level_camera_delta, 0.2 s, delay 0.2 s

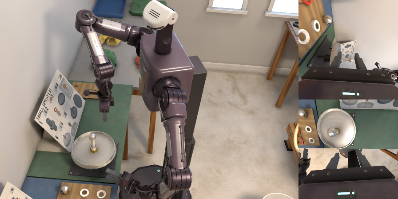R -162 1185 1109, 0 100 1, -4 -1 100, 58. L -126 1315 840, -89 0 46, 0 -100 0, 41. Base. Camera 1476, 4 69 72, 100 -5 0

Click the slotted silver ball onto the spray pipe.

done
